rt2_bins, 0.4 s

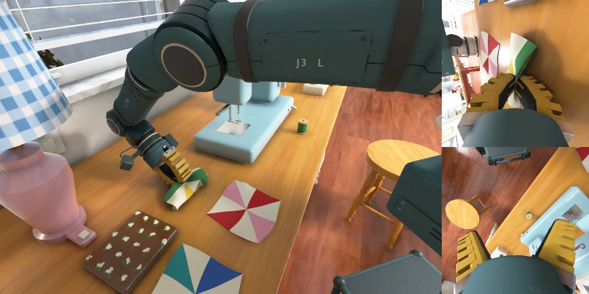R 464 21 314, 0 0 -100, 0 100 0, 87. L 437 494 27, -56 -52 -65, 47 44 -76, 2. Camera -21 513 402, 81 -21 -54, -28 -96 -4

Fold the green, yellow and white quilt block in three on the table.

0 128 128 128 128 128 128 1 132 132 128 128 128 128 243
